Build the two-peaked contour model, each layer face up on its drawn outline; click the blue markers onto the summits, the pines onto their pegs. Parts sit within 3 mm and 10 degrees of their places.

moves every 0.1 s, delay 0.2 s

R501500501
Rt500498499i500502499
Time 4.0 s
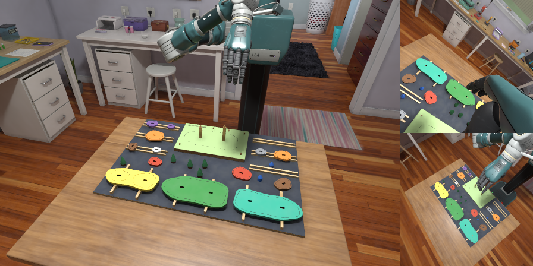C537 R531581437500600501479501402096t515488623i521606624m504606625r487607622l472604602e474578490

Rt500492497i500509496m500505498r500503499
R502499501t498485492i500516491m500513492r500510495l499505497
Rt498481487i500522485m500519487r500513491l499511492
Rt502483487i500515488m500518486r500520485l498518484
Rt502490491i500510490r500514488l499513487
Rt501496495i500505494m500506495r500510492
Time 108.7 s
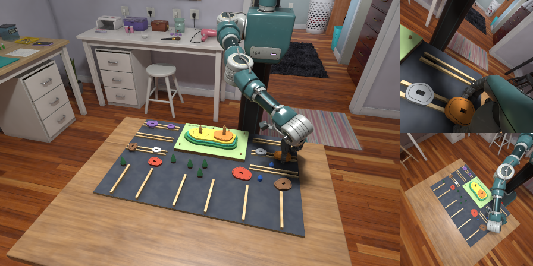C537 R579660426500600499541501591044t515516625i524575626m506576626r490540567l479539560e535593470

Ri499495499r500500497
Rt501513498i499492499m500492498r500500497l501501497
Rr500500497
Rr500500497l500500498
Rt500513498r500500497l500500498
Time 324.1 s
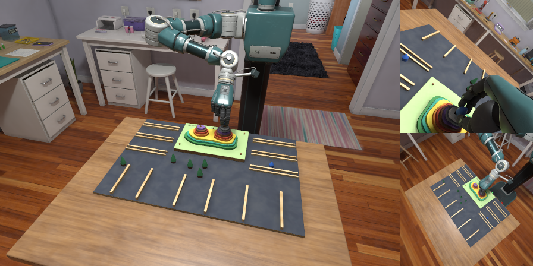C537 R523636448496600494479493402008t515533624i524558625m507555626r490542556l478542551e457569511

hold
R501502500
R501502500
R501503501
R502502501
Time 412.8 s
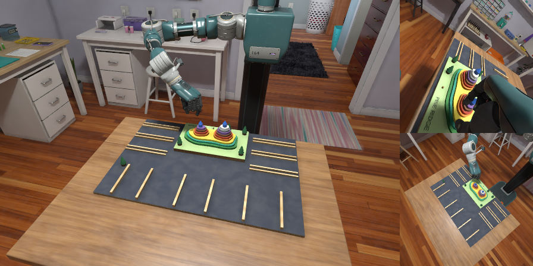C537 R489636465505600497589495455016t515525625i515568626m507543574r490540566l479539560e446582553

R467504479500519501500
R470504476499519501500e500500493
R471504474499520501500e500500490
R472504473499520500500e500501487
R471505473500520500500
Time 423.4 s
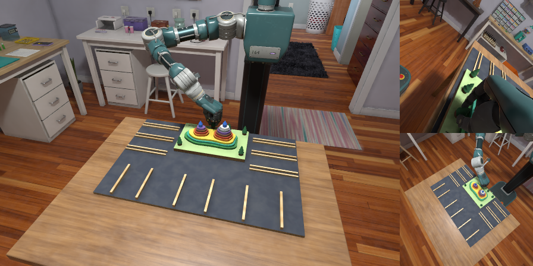C537 R513652468504600498597495476004t516532624i516559626m507544567r490542559l478541554e447588540

R501504500
R501503501
R501503501
hold
hold
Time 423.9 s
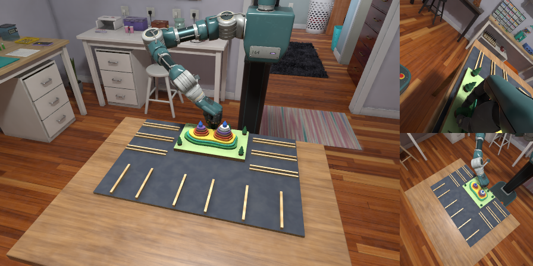C537 R513654468504600498597495476004t516533624i516559626m507544567r490542559l478541554e448589540

R501500501
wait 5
R501499501
R501497501
hold
hold
hold
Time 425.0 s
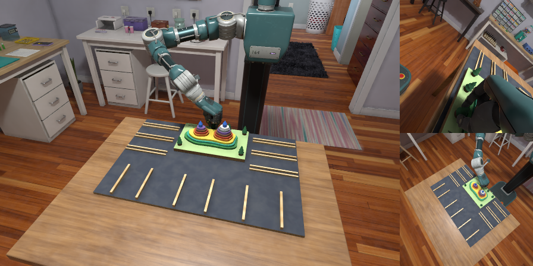C537 R513654468504600498597495476003t516533624i516559626m507544567r490542559l478541554e448589540

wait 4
Rt500503499i500496499
R501499500t501500500i500500501
Rt500499500i500501500
Rt500498500i500502500
Rt500498500i500502499
Rt500497500i500503500
R501498501t499493500i499508499m500500502r500500502l500500502
R501495501t499495500m500501504r500500503l501498503
R501491501r500500504
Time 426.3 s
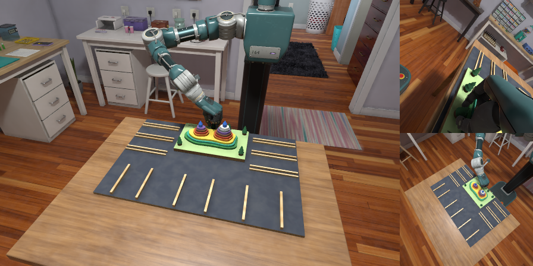C537 R513653468504600498597495476008t516530624i516562626m507544567r490542559l478541554e448589540

R502487501t500499500i500502500m499501503l500499504
R502482501m499500502r500500502
R501477501m499500502r500500502l500500502
R501472501m500500502
R501467501l501500501
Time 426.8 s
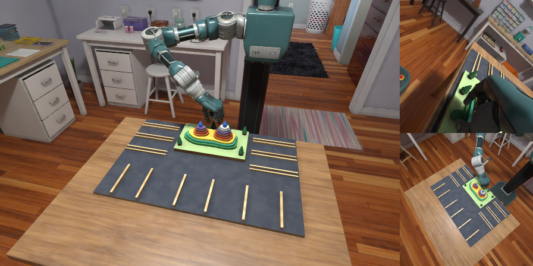C537 R514649468504600498597495476017t515525624i515569625m506545571r490541563l479539558e447587541

R501463501r500499501
R501460501m500499501
R501462501r500499501
R501465501m500499501
R501470501m500500501
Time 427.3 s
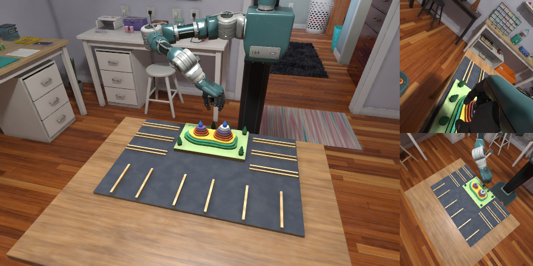C537 R513631468504600498597495476017t515525624i515569625m506544573r490541565l479539560e447583542

R502475500
R502480500e500492497
R501484500
R501489501
R501493501
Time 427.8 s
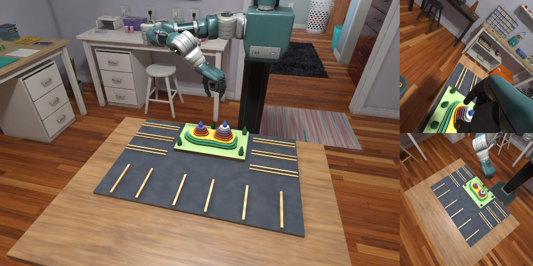C537 R513617468504600498597495476017t515525624i515569625m506543574r490540566l479539560e446580541

hold
hold
hold
hold
hold
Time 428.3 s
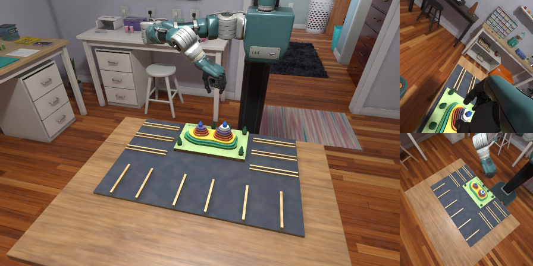C537 R513613468504600498597495476017t515525624i515569625m506543574r490540566l479539560e446578541

hold
hold
hold
hold
hold
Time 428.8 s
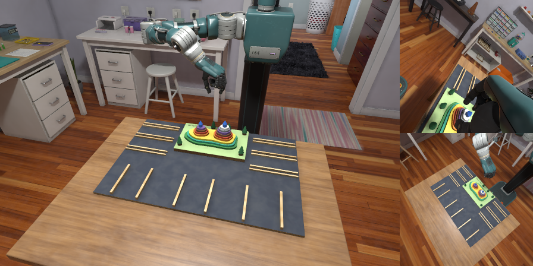C537 R513614468504600498597495476017t515525624i515569625m506543574r490540566l479539560e446579541

hold
hold
hold
hold
hold
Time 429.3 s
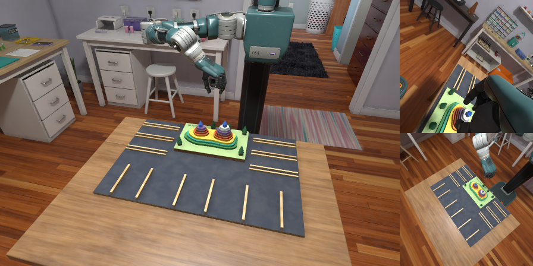C537 R513614468504600498597495476017t515525624i515569625m506543574r490540566l479539560e446579541

done
